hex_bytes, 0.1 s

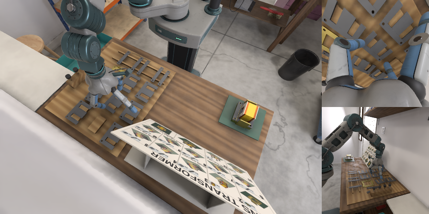R -201 555 307, 0 100 0, -56 0 -83, 82, tips 0 -51 158, 124 0 138, 0 51 158, -124 0 138. Base. Camera 617, 1 91 42, 100 -1 0

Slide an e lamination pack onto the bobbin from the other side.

80180281A8008008007C0800800800800800800800800800800800800800800800
